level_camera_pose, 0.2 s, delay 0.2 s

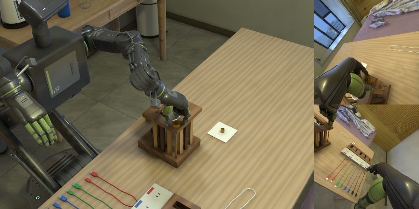R -377 822 879, 0 100 0, 80 0 -60, 96, tips 15 -12 123, 21 106 124, 4 106 125, -13 107 122, -28 104 102. L 40 916 1007, 0 100 0, -98 0 -21, 20, tips 15 -22 124, 15 -70 125, 7 -44 69, -10 -42 60, -22 -40 55. Base. Camera 1128, -2 64 77, 100 3 0
R406705470500600500580500440096t500500500i500500500m500500500r500500500l500500500 L510729502500600500402500479020t500500500i500500500m500500500r500500500l500500500 B500500500

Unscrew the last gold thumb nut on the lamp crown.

L510729502499600500405499531021t500501500i500499500m500501505r500502505l500500505
